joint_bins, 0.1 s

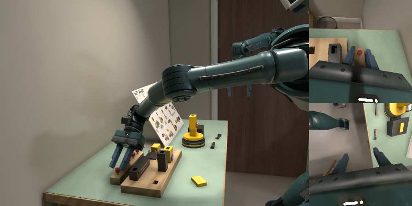R joints 124 55 -116 132 -74 79 -37, 331 -198 981, 0 0 -100, 95 31 0, 74. L joints 83 32 -113 64 61 -93 -48, 552 403 818, -4 70 -71, 100 6 0, 33. Torso joints 363. Base. Camera 3 922 1164, 58 -79 -18, -81 -58 -5

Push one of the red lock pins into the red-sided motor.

128 128 128 128 128 128 128 171 127 127 128 126 128 129 128 76 128 128 128 128
